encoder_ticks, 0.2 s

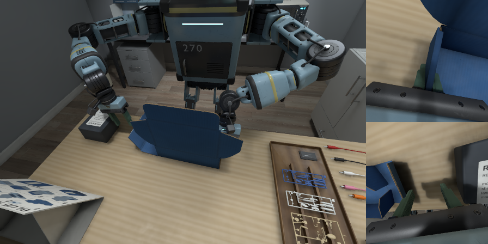R joints 104 59 -100 102 94 -69 45, 472 -290 76, 1 21 -98, -5 -98 -21, 62. L joints 102 33 -110 107 50 -64 85, 512 137 20, 43 -2 -90, -5 -100 0, 9. Torso joints 473. Base. Camera 942 123 602, -69 -21 -70, -23 97 -7
3236,2716,908,3213,3121,1261,2558,62,3203,2429,795,3262,2621,1318,3011,9,473,0,0,2048

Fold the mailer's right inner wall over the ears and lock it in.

3200,2708,921,3198,3142,1307,2537,62,3190,2425,789,3256,2587,1328,3027,8,472,0,0,2048
